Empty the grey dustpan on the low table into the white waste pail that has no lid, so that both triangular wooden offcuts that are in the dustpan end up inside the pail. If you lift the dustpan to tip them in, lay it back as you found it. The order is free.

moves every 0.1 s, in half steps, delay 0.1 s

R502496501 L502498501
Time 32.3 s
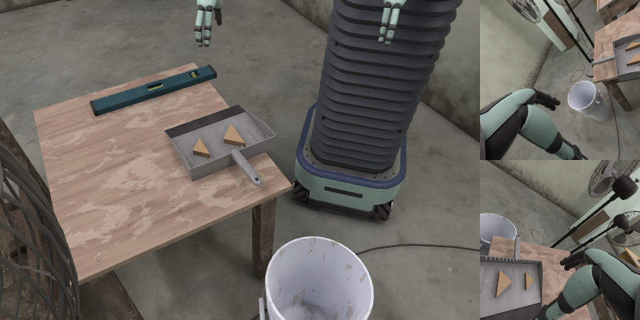C547 R482604449500600500469500405081t513490603i518589604m503590605e478543543 L581604446500600500532500595081t513510603i518411604m503410605e646575424

R502500501 L502500501e498502499
R502510501e498508496 L502508501e495504490
R502522501e496514495 L502520501e486508480
R502532501e494522494 L502532501e477510468
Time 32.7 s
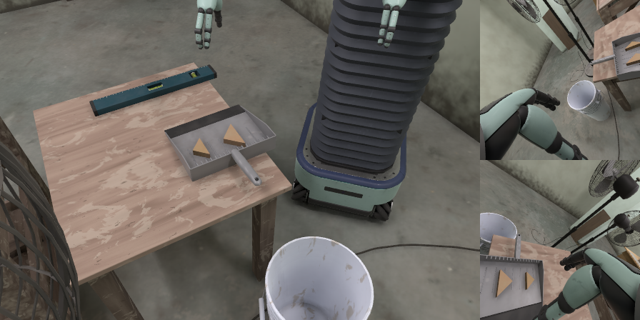C547 R482607449500600500469500405081t513490603i518589604m503590605e478544542 L581607447500600500532500595081t513510603i518411604m503410605e645576422

R503540499e494530494 L502540501e473514463
R503546499502500501500e495536492 L503548499503500499500e476520467
R503548502e497538493 L502550501e474522470
R503542502e496534495 L502542501e469518470
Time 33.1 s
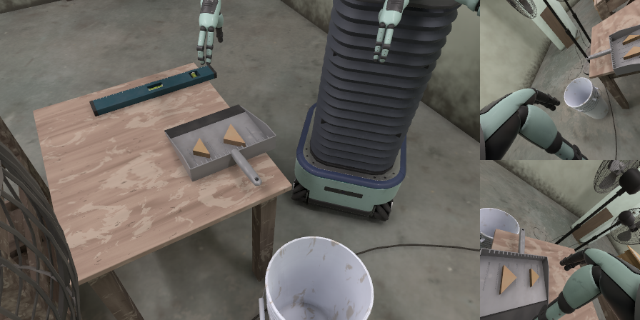C547 R482618449500600501469501405081t513490603i518589604m503590605e477552541 L581618446500600501532499595081t513510603i518411604m503410605e640581415

R502536501e496530495 L503536502e466514470
R501536503e496530495 L503536502e467516473
R501538503501500498500e496532495 L502538501e468520476
R502536501e497532493 L502536501e465520477
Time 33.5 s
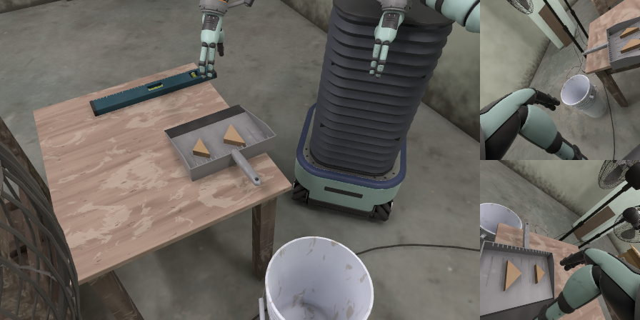C547 R482627449501600501469502405081t513490603i518589604m503590605e476559540 L581628447500600501532499595081t513510603i518411604m503410605e632584409

R504536500e496534495 L502536501e462520477
R503538502e498538496 L501538503e461522479
R502534501e499536497 L502534501e461522479
R502536501e499540497 L502536501e462524482
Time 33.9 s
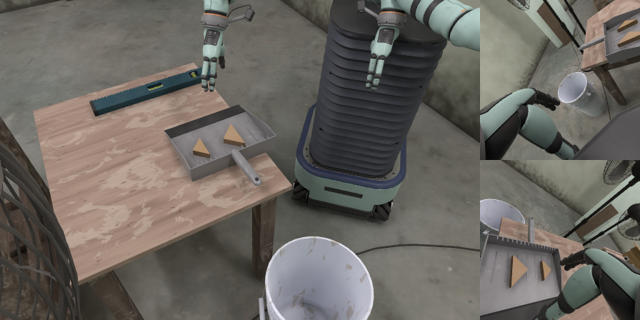C547 R482636449501600502469502405081t513490603i518589604m503590605e476567540 L581636447500600501532499595081t513510603i518411604m503410605e624589404

R502538501e499542497 L502540501e461524483
R502538501e501544498 L502538501e463524484
R502534501e503544499 L502536501e463526487
R502532501e504546500 L502542501503500499500e475544487
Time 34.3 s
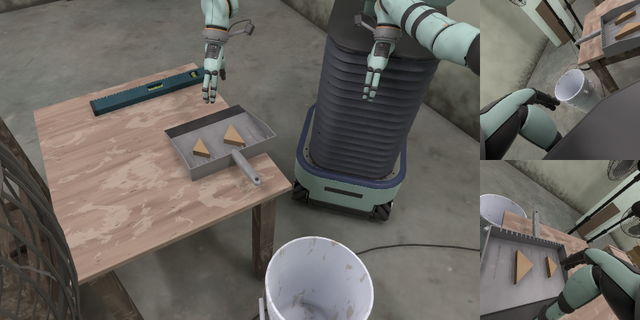C547 R482645449501600502469502405081t513490603i518589604m503590605e477576540 L581646446500600501532499595081t513510603i518411604m503410605e615594400

R502534501499500502500e506548501 L502554504507500497500e489566487
R502532501e507548504 L502560504509500496500e497574486
R502524501e509544505 L502550501507500497500e492566486
R503514502497500501500e509538505 L502534501505500499500e482548487
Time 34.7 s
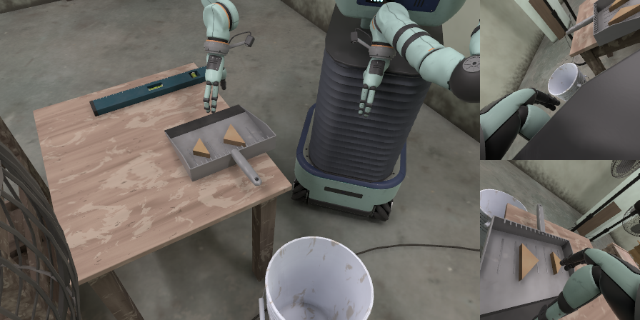C547 R482653449500600501469501405081t513490603i518589604m503590605e478587541 L581658447502600507532493595081t513510603i518411604m503410605e612608397

L502516504
R502496501
hold
hold
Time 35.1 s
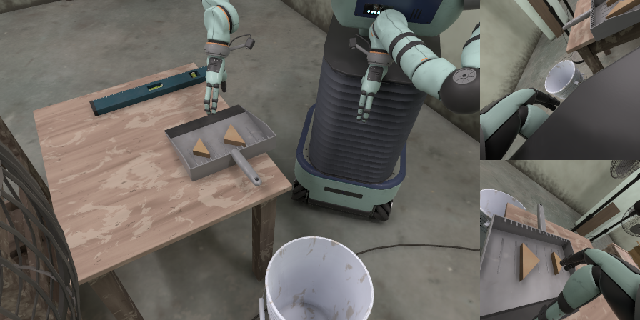C547 R482653449500600500469500405081t513490603i518589604m503590605e480589543 L581660447503600508532492594081t513510603i518411604m503410605e610610397

hold
hold
R504502498500506500500t500505501i500495501m500495500
R507504492500514500500
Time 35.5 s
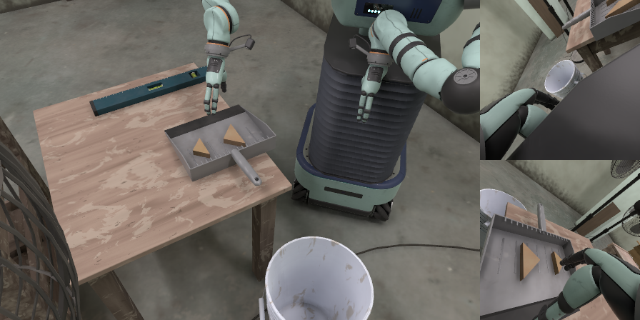C547 R483654449500600500467500406081t513491604i518588605m503588605e479590542 L581660447503600508532491594081t513510603i518411604m503410605e610610397

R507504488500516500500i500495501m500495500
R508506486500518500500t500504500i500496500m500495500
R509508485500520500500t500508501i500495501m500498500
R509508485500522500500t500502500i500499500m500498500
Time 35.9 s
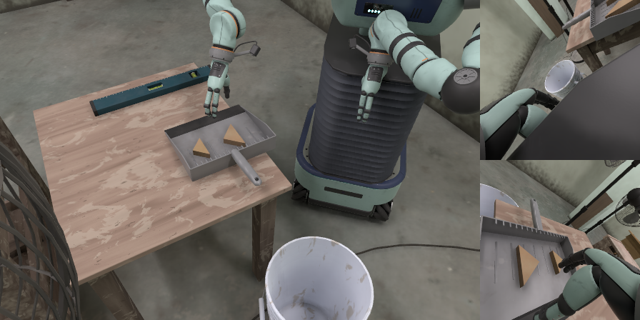C547 R484656445500600500454500411071t513498605i518581606m503582605e477595537 L581660447503600508532491594081t513510603i518411604m503410605e610611397

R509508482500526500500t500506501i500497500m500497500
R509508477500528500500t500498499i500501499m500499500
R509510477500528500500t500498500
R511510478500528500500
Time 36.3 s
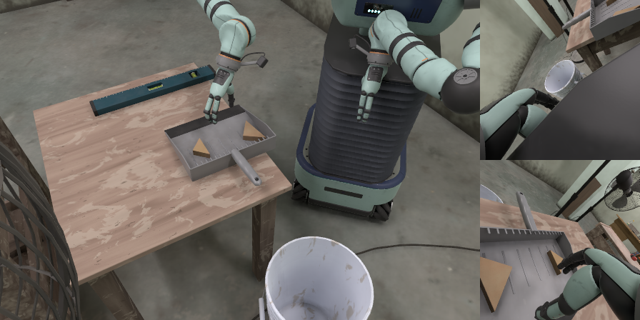C547 R486659441500600500436500423069t513499605i518580605m503581605e474602528 L581660447503600508532491594081t513510603i518411604m503410605e610611397

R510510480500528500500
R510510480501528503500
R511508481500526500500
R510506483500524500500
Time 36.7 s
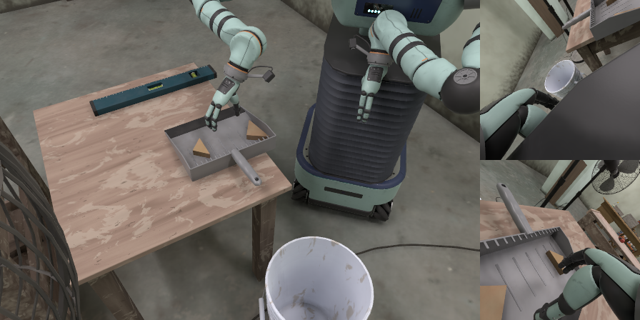C547 R487661436500600500421500438071t513498605i518581605m503581605e473613518 L581661447503600508532491594081t513510603i518411604m503410605e610611397

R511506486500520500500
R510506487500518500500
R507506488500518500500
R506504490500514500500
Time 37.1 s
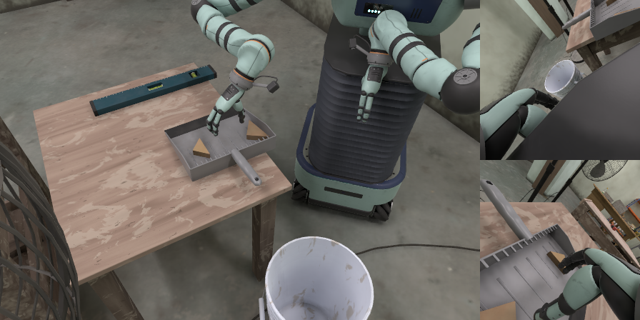C547 R489663433500600500413500451071t513498605i518581605m503581605e476622512 L581661447503600508532491594081t513510603i518411604m503410605e610611397

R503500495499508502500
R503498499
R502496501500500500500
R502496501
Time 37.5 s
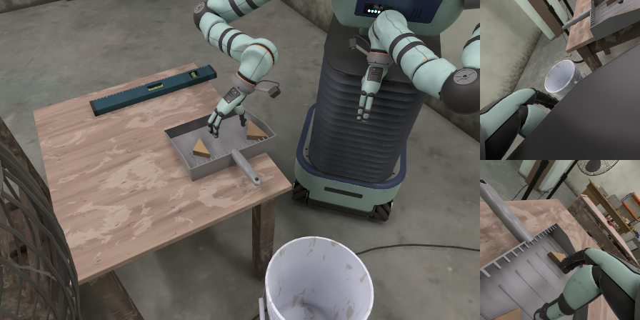C547 R489664432500600500411500454071t513498605i518581605m503581605e477624510 L581661447503600508532491594081t513510603i518411604m503410605e610611397

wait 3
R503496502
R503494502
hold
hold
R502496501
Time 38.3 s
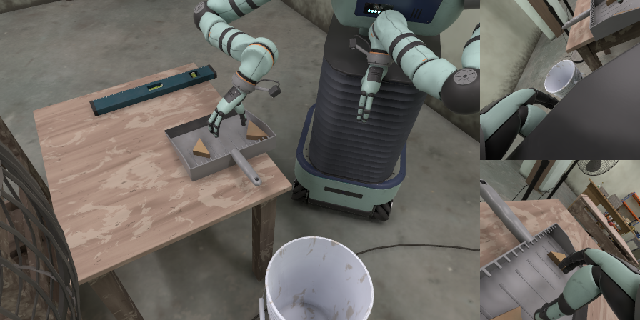C547 R490664432500600500411500454071t513498605i518581605m503581605e477624510 L581661447503600508532491594081t513510603i518411604m503410605e610611397

hold
R504498500
R508500498500496500500
R514504497500492500500
R518506494500488500500
R519506495500486500500
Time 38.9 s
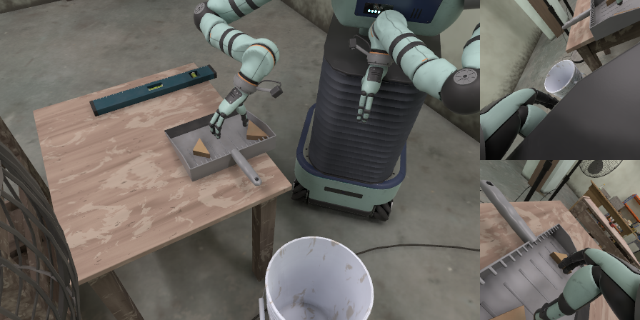C547 R492665431500600500413500450071t513498605i518581605m503581605e477625510 L581661447503600508532491594081t513510603i518411604m503410605e610611397

R519508495500486500500
R518508497500488500500
R514506497500490500500
R511502497500494500500
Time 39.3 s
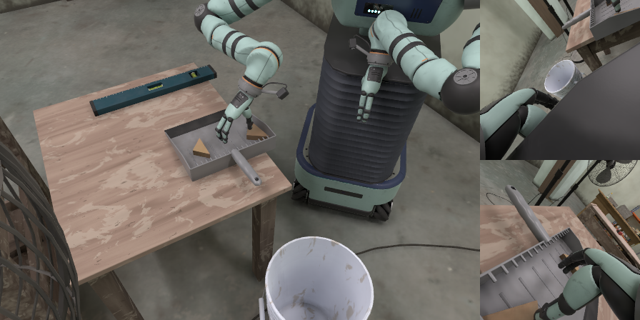C547 R495667430500600500419500442071t513498605i518581605m503581605e477625509 L581661447503600508532491594081t513510603i518411604m503410605e610611397

hold
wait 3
R502498501
hold
R502498501
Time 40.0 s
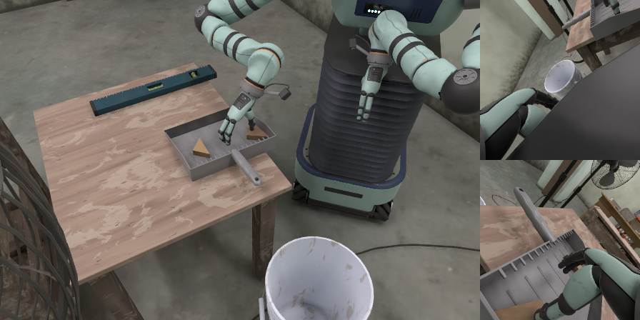C547 R496668430500600500419500441071t513498605i518581605m503581605e477626509 L581661447503600508532491594081t513510603i518411604m503410605e610611397

R502498501
R502500501
hold
hold
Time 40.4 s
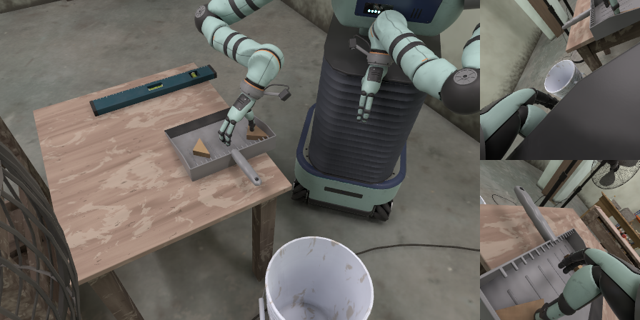C547 R496668430500600500419500441071t513498605i518581605m503581605e477626509 L581661447503600508532491594081t513510603i518411604m503410605e610611397

R502498501
R500498500
R497498498
R494498494
R492498493
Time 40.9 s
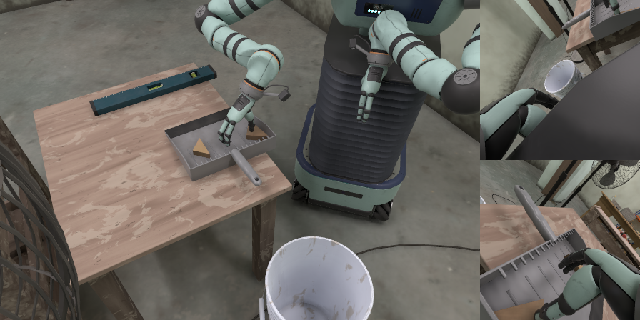C547 R495669429500600500419500441072t513497605i518581605m503581605e477625509 L581661447503600508532491594081t513510603i518411604m503410605e610611397

R491498492
R488498493t500502499
R486496492
R487496490t500503500
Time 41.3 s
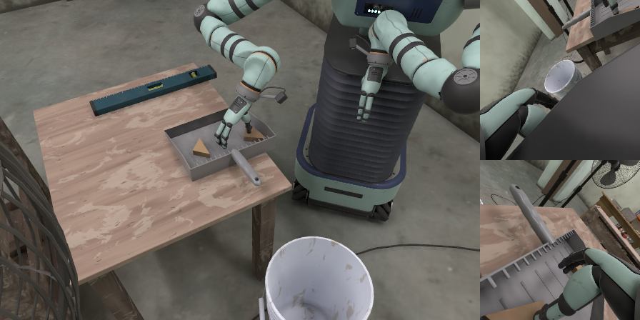C547 R493669428500600500420500441072t513496604i518581605m503581605e476624508 L582661447503600508532491594081t513510603i518411604m503410605e610611397

R487498490t500503500
R489498491
R491498492
R491498495t500502501
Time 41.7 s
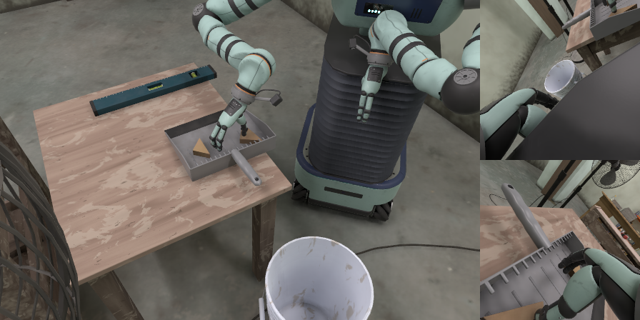C547 R490669425500600500419500441070t513498604i518581605m503581605e476624507 L582661447503600508532491594081t513510603i518411604m503410605e610611397

R493498496t500501501
hold
R500498500
hold
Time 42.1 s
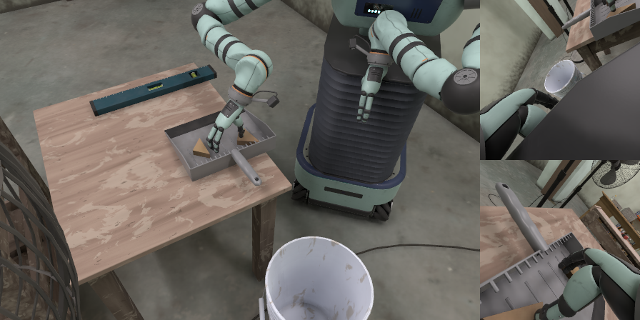C547 R488669424500600500419500441071t513497604i518581605m503581605e475623506 L582661447503600508532491594081t513510603i518411604m503410605e610611397

hold
R503490502499498502500t500504500i500496500m500498500
R507482504t500506500i500494500m500495500
R510484506
R514488508t500501500m500499500
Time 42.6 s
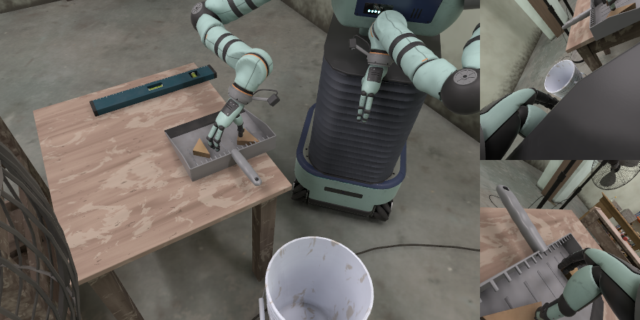C547 R489667425500600500420500440063t513502605i518577605m503578605e475623507 L581661447503600508532491594081t513510603i518411604m503410605e610611397

R521492512t500507500i500494500m500498500
R527494517t500501500i500499500m500498500
R530496520t500504500i500498500
R530498520t500498500i500502500
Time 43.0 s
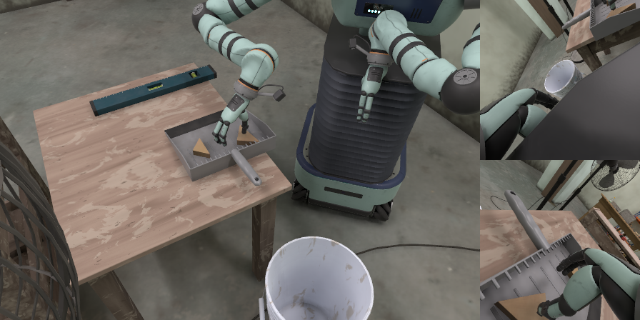C547 R494666428499600500420499440056t513506605i518573605m504576605e477625508 L581661447503600508532491594081t513510603i518411604m503410605e610611397

R527498517
R523498512
R517502510
R511508509
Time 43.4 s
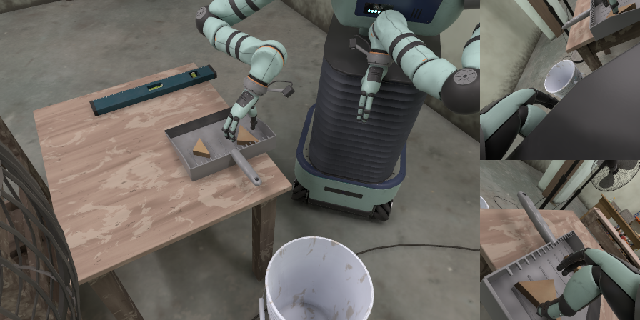C547 R499666431499600500420499440058t513504605i518574605m504575605e479627509 L581661447503600508532491594081t513510603i518411604m503410605e610611397

hold
R503498502
hold
hold
